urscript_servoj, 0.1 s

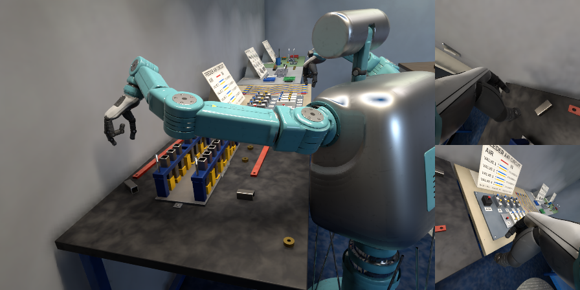R joints 105 57 -57 115 -112 110 -114, 518 -303 222, -1 0 -100, 94 -34 -1, 28, tips 15 17 124, 15 76 126, 6 44 74. L joints 127 60 -97 70 -122 112 -89, 536 575 199, 0 0 -100, 6 -100 0, 28, tips 16 -17 124, 15 -77 125, 6 -43 74. Torso joints 199. Base. Camera -323 773 502, 78 -50 -39, -57 -82 -8
servoj([1.8395, 0.9932, -0.9954, 2.0055, -1.9473, 1.9249, -1.9951]) # right
rq_move(181) # right
set_thumb([0.015, 0.017, 0.124]) # right
set_index([0.015, 0.076, 0.126]) # right
set_middle([0.006, 0.044, 0.074]) # right
servoj([2.2170, 1.0549, -1.7015, 1.2285, -2.1343, 1.9464, -1.5597]) # left
rq_move(182) # left
set_thumb([0.016, -0.017, 0.124]) # left
set_index([0.015, -0.077, 0.125]) # left
set_middle([0.006, -0.043, 0.074]) # left
set_torso([0.199])
set_base([0.000, 0.000, 0.0000])

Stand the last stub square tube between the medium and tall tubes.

servoj([1.8389, 0.9939, -0.9957, 2.0051, -1.9477, 1.9237, -1.9959]) # right
servoj([2.1659, 1.0879, -1.7061, 1.2756, -2.1288, 1.9093, -1.5125]) # left
rq_move(181) # left
set_base([0.000, 0.000, -0.0001])
